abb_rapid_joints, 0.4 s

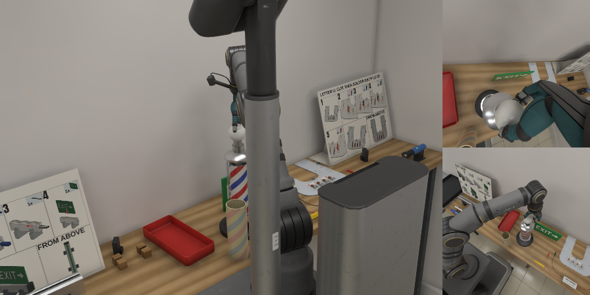R joints 15 23 -19 66 5 85 22, 460 -201 333, -28 40 -87, 51 -71 -49, 43, tips 11 10 105, 17 65 105, 3 65 105. Torso joints 515. Base. Camera -574 607 831, 75 -54 -39, -60 -80 -6
MoveAbsJ [15.3,23.3,-18.9,65.7,4.9,84.8,21.9], vmax, fine, tool0;
g_MoveTo 42.6;
Set_thumb [11.5,10.0,104.5];
Set_index [17.4,65.3,105.4];
Set_middle [2.6,65.1,105.3];
Set_torso [515.5];
Set_base [0.0,0.0,0.0];

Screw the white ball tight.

MoveAbsJ [6.0,21.4,-28.6,69.9,2.2,89.9,83.8], vmax, fine, tool0;
g_MoveTo 28.4;
Set_thumb [16.7,20.1,103.5];
Set_index [17.0,57.3,104.5];
Set_middle [3.3,61.0,104.4];
Set_base [0.1,0.0,0.0];
